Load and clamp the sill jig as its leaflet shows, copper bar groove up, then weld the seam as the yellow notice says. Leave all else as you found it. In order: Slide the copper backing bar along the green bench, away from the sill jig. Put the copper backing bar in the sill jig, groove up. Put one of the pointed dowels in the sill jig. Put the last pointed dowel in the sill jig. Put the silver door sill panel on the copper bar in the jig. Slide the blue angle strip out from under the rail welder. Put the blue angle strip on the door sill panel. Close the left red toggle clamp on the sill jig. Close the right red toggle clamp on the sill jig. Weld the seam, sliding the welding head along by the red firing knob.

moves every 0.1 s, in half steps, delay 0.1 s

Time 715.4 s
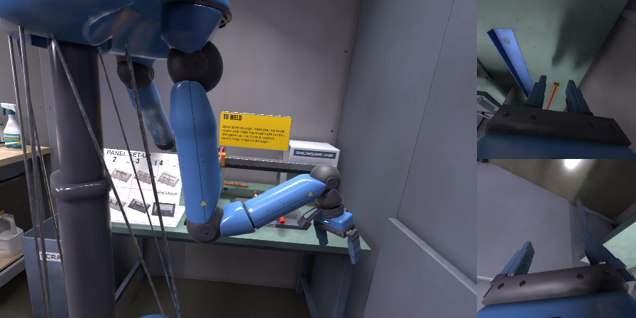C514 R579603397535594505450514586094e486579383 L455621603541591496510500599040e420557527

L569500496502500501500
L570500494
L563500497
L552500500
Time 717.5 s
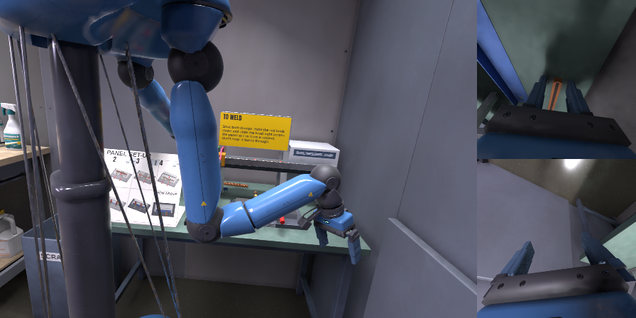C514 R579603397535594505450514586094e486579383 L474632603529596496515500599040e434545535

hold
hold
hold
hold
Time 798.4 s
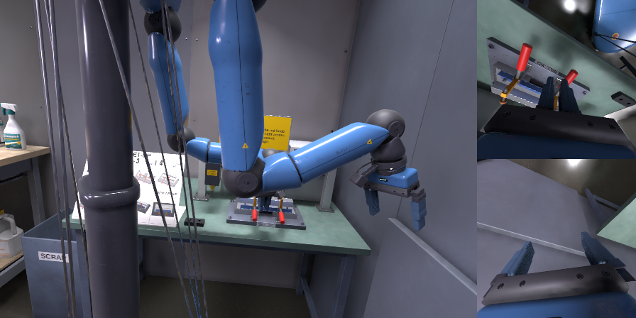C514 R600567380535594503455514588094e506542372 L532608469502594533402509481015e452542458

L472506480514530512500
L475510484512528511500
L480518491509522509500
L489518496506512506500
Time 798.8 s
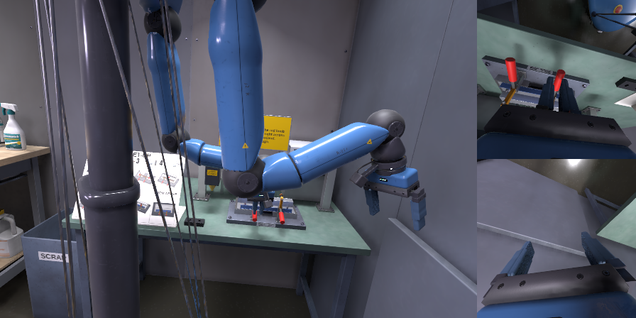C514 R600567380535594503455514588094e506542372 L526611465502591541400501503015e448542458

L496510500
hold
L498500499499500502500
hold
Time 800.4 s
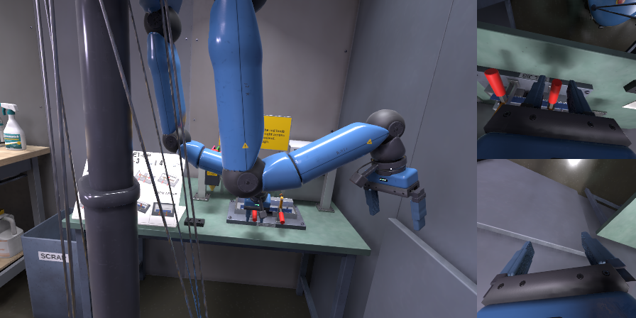C514 R600567380535594503455514588094e506542372 L525620469502591542400500505044e449542458

hold
L501500498
hold
L500500500500500500460
L500500500500500500460
L500498500500500500460
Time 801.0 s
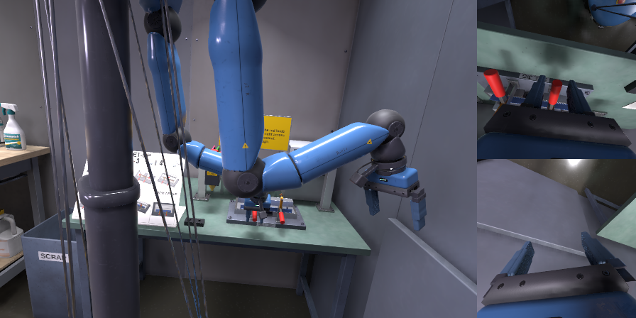C514 R600567380535594503455514588094e506542372 L525620469502591542400500505044e449542458

hold
L498500499500500500468
hold
L500498500
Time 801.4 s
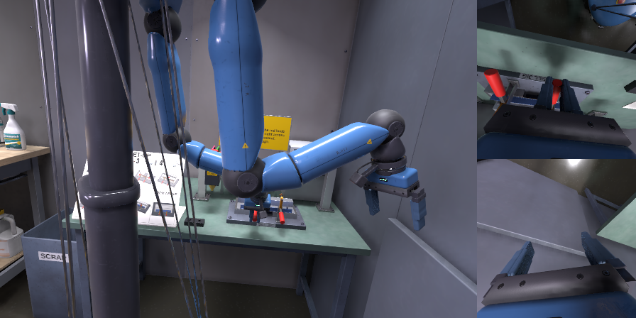C514 R600567380535594503455514588094e506542372 L525620469502591542400500505019e449542458

L499482497494500499500
L499462497487500499500
L500440504484500500500
L498428515483500502500
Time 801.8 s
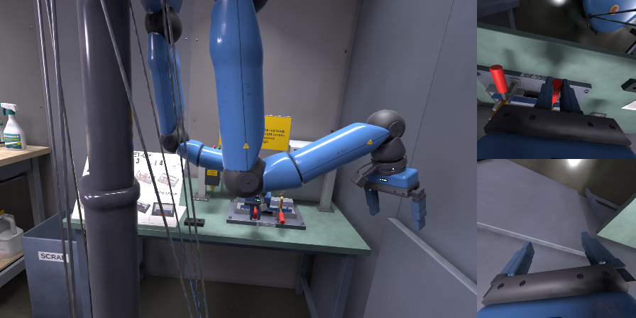C514 R600567381535594503455514588094e506542372 L525613469502595531400501504019e446542459

L500432530482502504500
L501440539483500502500
L501450551484500500500
L501462556482500499500
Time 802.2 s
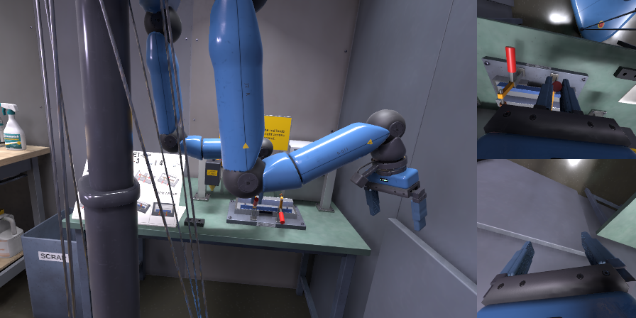C514 R600567380535594503455514588094e506542372 L526602474500599516400500505019e445542461

L503476557484500500500
L501486551488500500500
L502494542493498501500
L501498535496500500500
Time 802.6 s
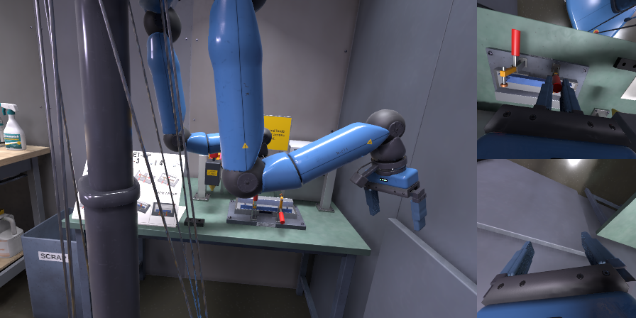C514 R600567380535594503455514588094e506542372 L526596486500600501400500505019e449542464

L501500523498500499500
hold
hold
hold
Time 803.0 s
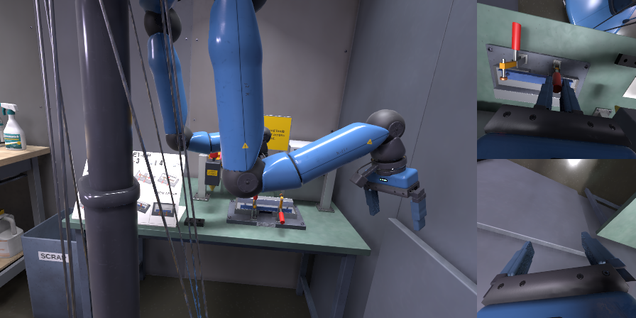C514 R600567380535594503455514588094e506542372 L526596488500600499400500505019e450542465

L500502504503500499525
hold
hold
hold
hold
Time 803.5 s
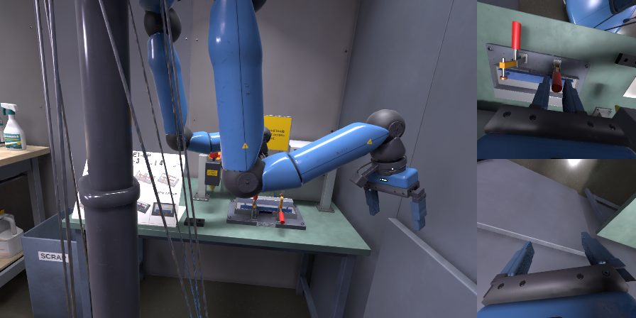C514 R600567380535594503455514588094e506542372 L526596489500600499400500505042e450542465

hold
L500494500
L499476497
L499456493502500501500
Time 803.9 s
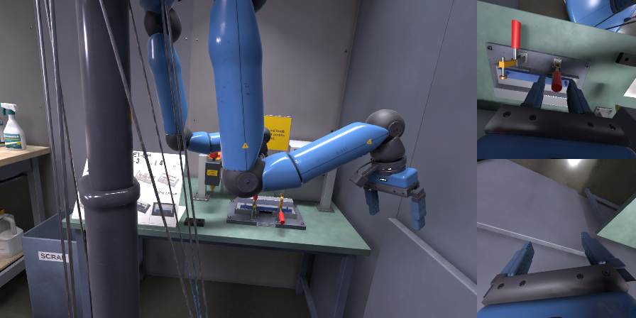C514 R600567380535594503455514588094e506542372 L526596489500600500400500505044e450542465

L499456477506500501500
L501468457511498501500
L509490439515498502500
L523512430520500502500
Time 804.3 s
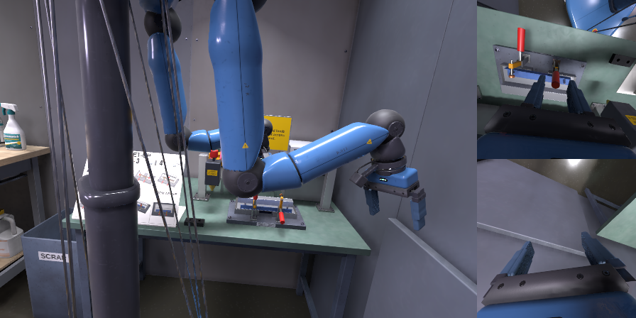C514 R600567381535594503455514588094e506542372 L526588483500600504400500505044e449542463

L544534442522500501500
L563548460523500499500
L574556470523502496500
L576558474523502496500
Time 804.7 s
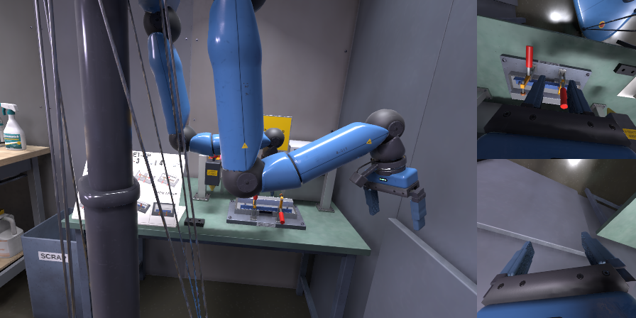C514 R600567380535594503455514588094e506542372 L537596470499597524400498504044e460540459

L567558473524500497500
L557556472523500496500
L537556486515502497500
L518556505508502498500
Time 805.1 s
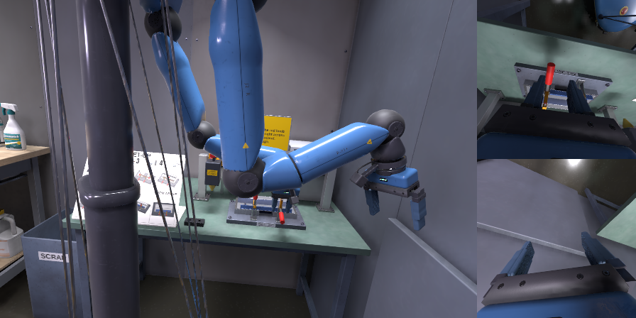C514 R600567381535594503455514588094e506542372 L550607465501592539400499504044e473535454

L505552516
L500544521
L499524513
L500506504
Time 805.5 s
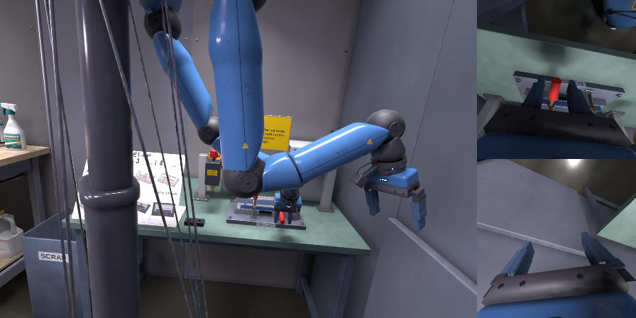C514 R600567380535594503455514588094e506542372 L553619467502590543400499505044e480531453

hold
L498500499
L498500499500500500460
L498500499500500500460
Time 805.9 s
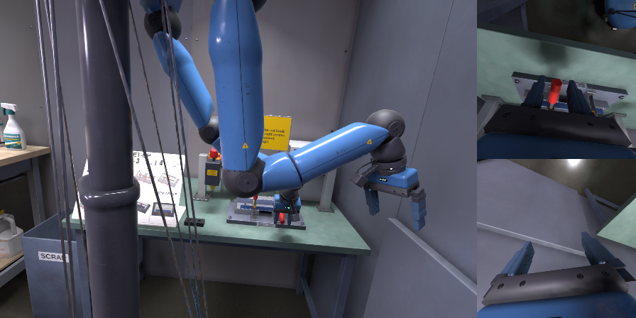C514 R600567380535594503455514588094e506542372 L553620467502591542400500505044e481531453

L500500500500500500460
hold
hold
hold
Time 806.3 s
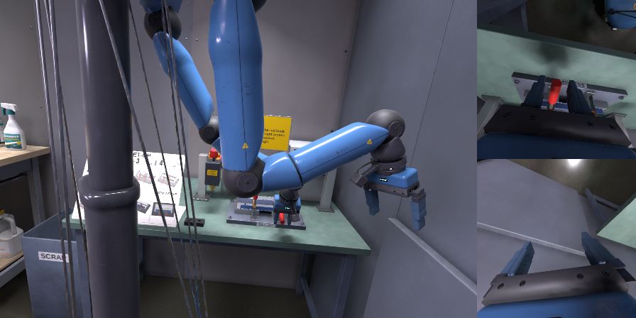C514 R600567380535594503455514588094e506542372 L553620467502591542400500505044e481531453

hold
L500498500500500500461
hold
L497500501
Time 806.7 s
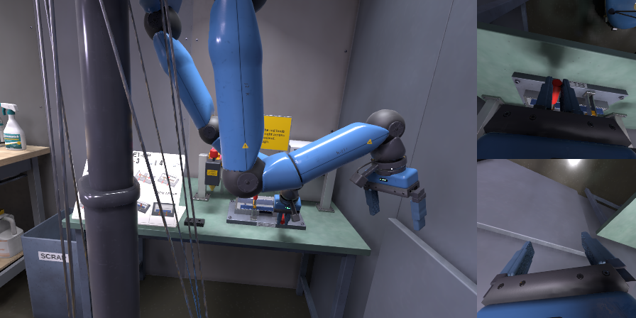C514 R600567380535594503455514588094e506542372 L553620467502591542400500505019e481531453

L497496501498500499500
L498482499493500501500
L500462500488500500500
L499440506484500500500
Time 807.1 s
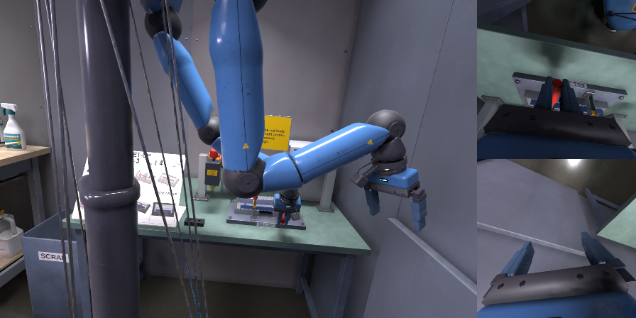C514 R601567380535594503455514588094e506542372 L553619467502592539400500505019e479532454

L500430516482500499500
L501436528482500499500
L499444538483500502500
L500452550483502502500
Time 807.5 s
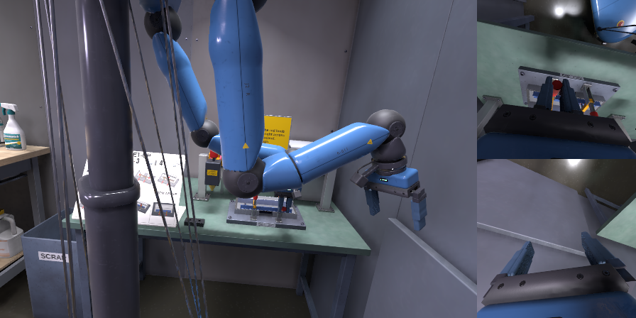C514 R600567380535594503455514588094e506542372 L553605470501598520400500504019e473535461

L502460558483502502500
L503474557484500500500
L502486554487498499500
L503494548491500500500
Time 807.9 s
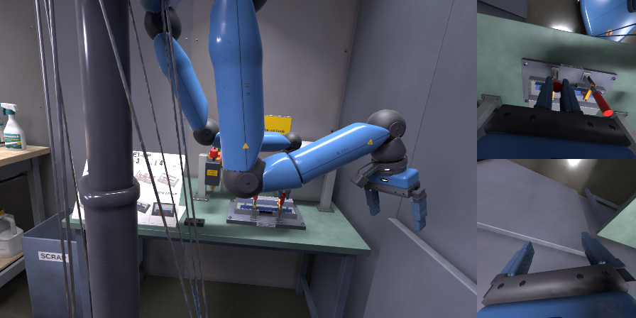C514 R600567380535594504455514588094e506542372 L553597480500600504400500505019e475534467

L503500540496500500500
L503502524
hold
L502504505503500499500
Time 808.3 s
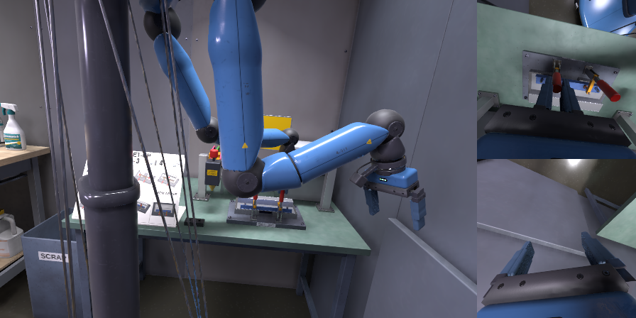C514 R600567380535594503455514588094e506542372 L554596487500600499400500505019e476533469

hold
L503504504502500501540
L503504504502500501540
L503504504503500499540
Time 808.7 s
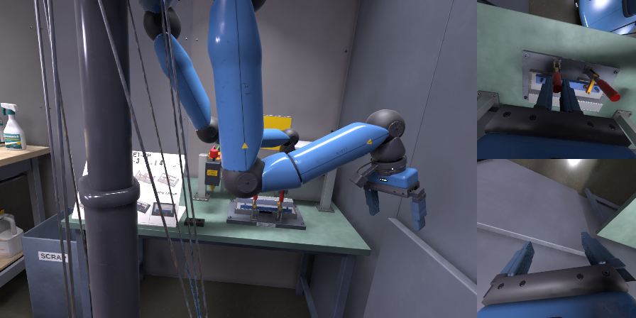C514 R600567380535594503455514588094e506542372 L554596487500600499400500505019e476533470

L503504504503500499540
L502502501500500500535
L500498500
hold
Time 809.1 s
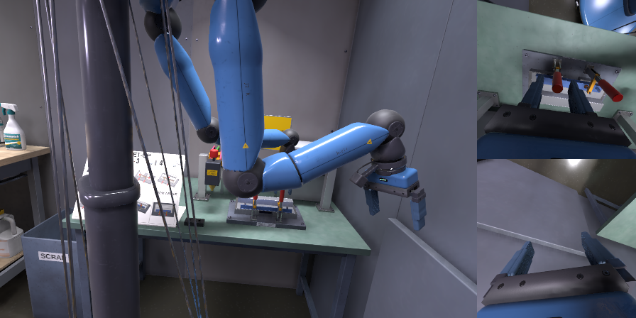C514 R600567381535594503455514588094e506542372 L554597487500600500400500505059e476533470

hold
L500496500
L501476498
L497456496503500499500
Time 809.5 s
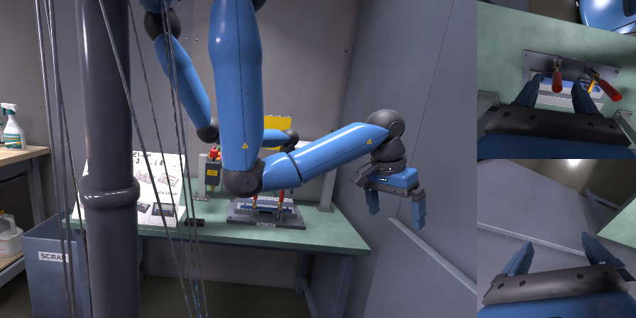C514 R600567380535594503455514588094e506542372 L554596487500600500400500505062e476533470

L480442503508500498500
L459436512515500494500
L438438514520500493500
L422444514524500493500
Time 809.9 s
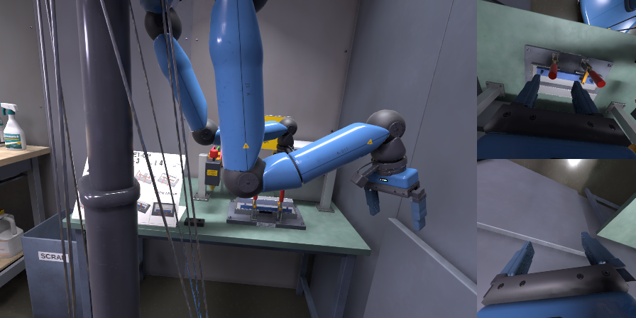C514 R600567380535594503455514588094e506542372 L550584488503600506400503505062e471536468

L414452512524498493500
L412456506523498495500
L411460499523500496500
L411462492522500498500
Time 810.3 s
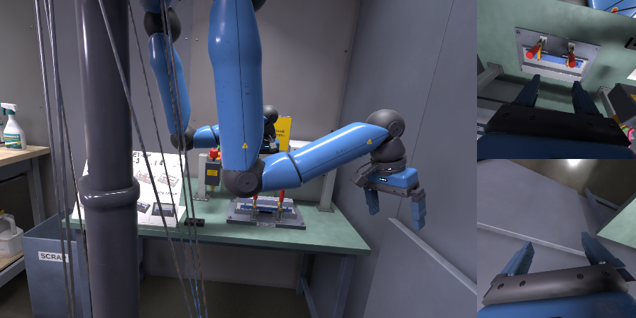C514 R600567380535594503455514588094e506542372 L529571490509596526400508506062e447542462

L409464491523498499500
L406468492523498499500
L403468497523498499500
L401468502525498500500
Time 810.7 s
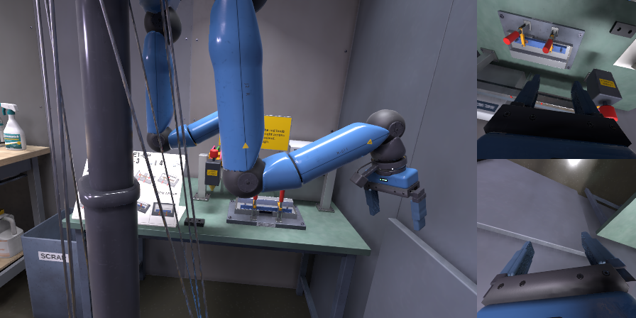C514 R600567380535594503455514588094e506542372 L509563488511590542401509506062e427542460

L401474514528498504500
L404478529528498507500
L415486547530496508500
L429496559529496509500
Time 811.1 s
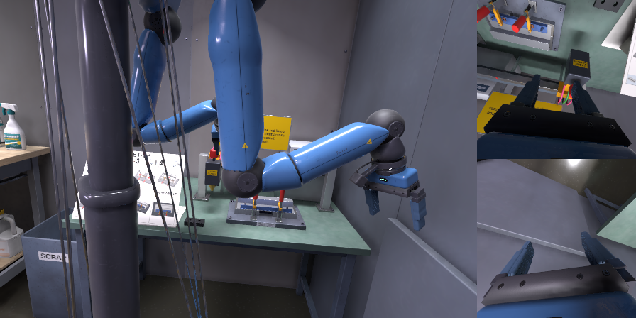C514 R600567380535594503455514588094e506542372 L488558493508580560400505507062e406538462

L453508556521498507500
L475516546513498505500
L491510525
L499504506
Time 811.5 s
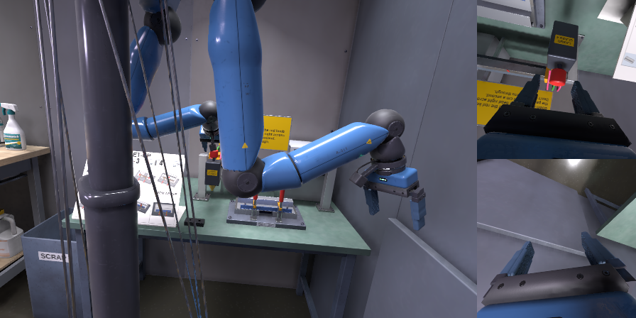C514 R600567380535594503455514588094e506542372 L479559503504571570400500505062e399535458

hold
hold
L499506506
L498514515
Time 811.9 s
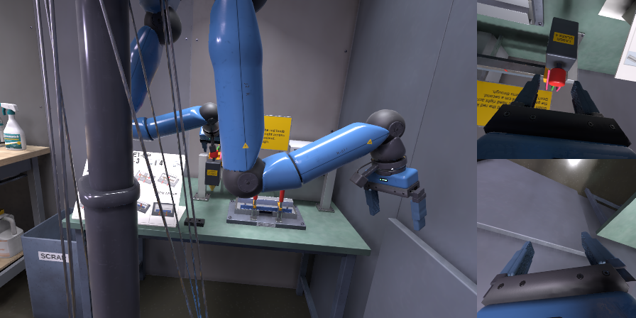C514 R600567380535594503455514588094e506542372 L479560504504571570400500505062e398535457

L501522523
L501526528
L501522523
L501514514
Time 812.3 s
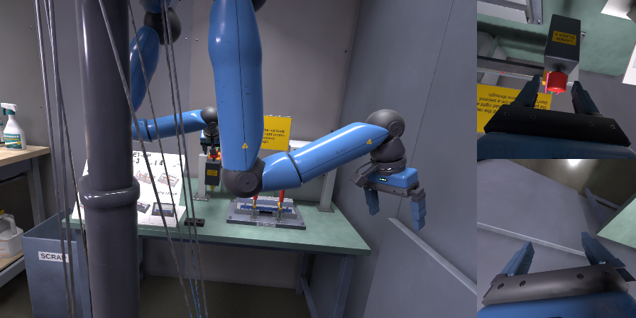C514 R600567380535594503455514588094e506542372 L479565510503571570400500505062e399535452

L501506507
hold
hold
hold
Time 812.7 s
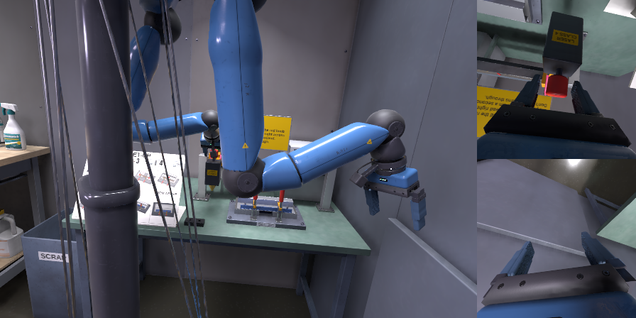C514 R600567380535594503455514588094e506542372 L479566511503571570400500505062e400535452

L500498500500500500460
L500500500500500500460
L500500500500500500460
hold
L498500499500500500460
L500500500500500500460
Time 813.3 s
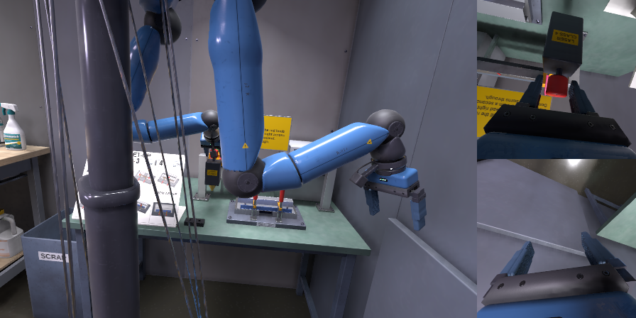C514 R600567380535594503455514588094e506542372 L479566511503571570400500505045e399535452

L500500500500500500490
L500500500500500500490
L503500499500500500490
L522500498
L542498498
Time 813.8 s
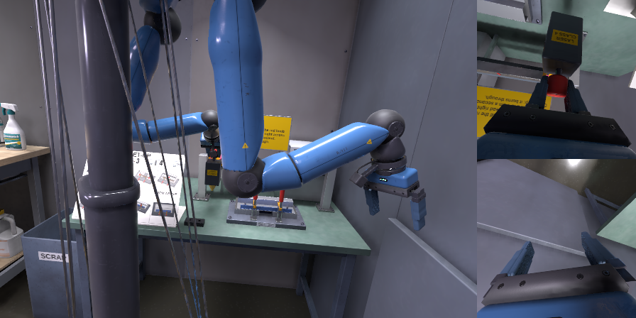C514 R600567380535594503455514588094e506542372 L479566511503571570400500505035e400535452

L558498498
L568498497
L574496498
L575494496
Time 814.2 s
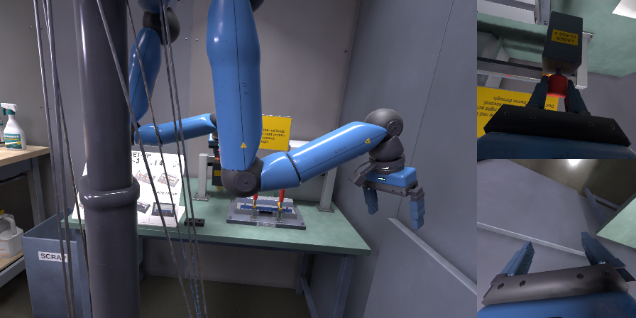C514 R600566381535593503455514588094e506542372 L490566511503571571400499505035e413540457

L574494495
L571494496
L565494495
L557494495
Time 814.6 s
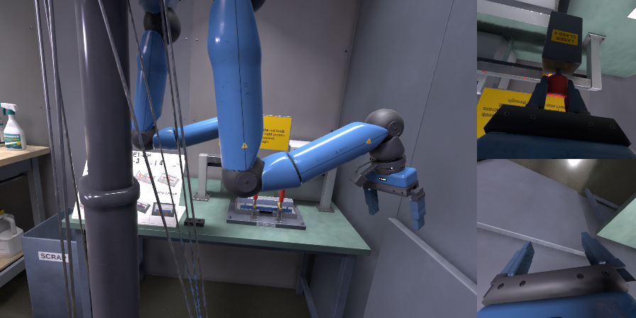C514 R600566381535593503455514588094e506542372 L502566510502571571400499504035e424542459

L539494496
hold
hold
hold
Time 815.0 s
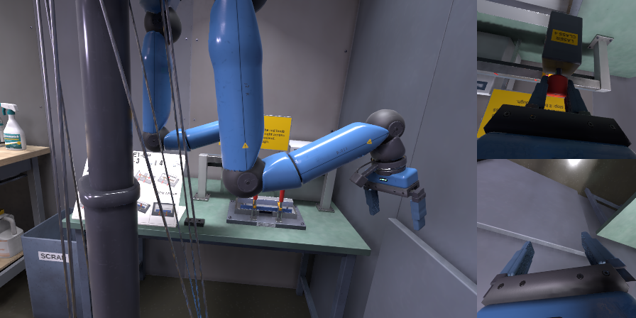C514 R600567380535594503455514588094e506542372 L510566510502571571400499504035e431543460

hold
L508506498
L514516496
L515516497
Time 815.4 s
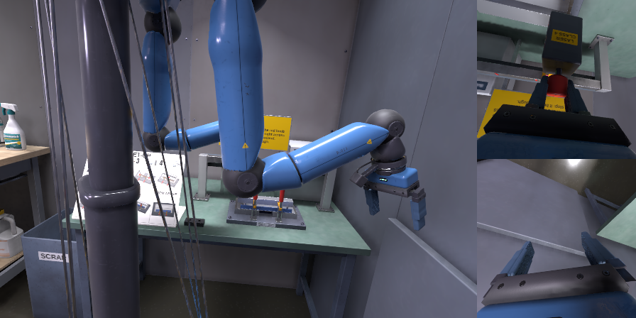C514 R600566380535593503455514588094e506542372 L511567510502571571400499504035e432543460

L517508498
L517508498
L516510500
L516510500
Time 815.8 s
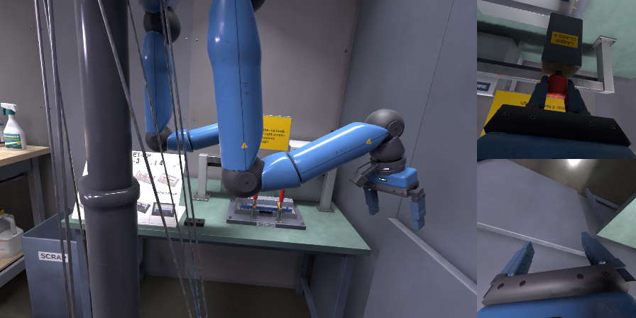C514 R600567380535593503455514588094e506542372 L513568510502570571400499504035e434543460

L517510498
L517510498
L517510498
L517510498
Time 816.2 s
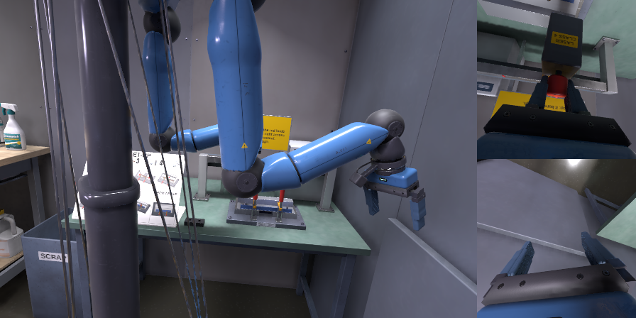C514 R600567380535593503455514588094e506542372 L517568509502570571400499504035e438543460

L517510498
L515510497
L515508497
L517508498
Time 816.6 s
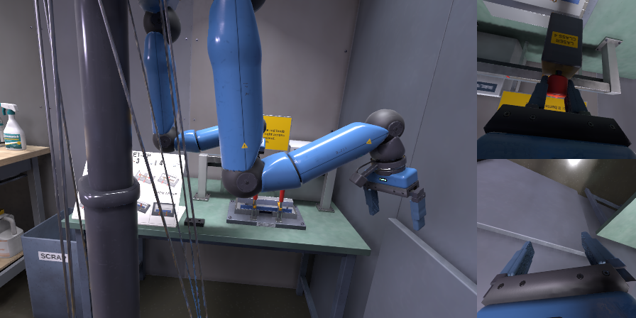C514 R600567380535593503455514588094e506542372 L520568509502570571400499504035e441543461

L517508498
L516510500
L516510500
L516510500
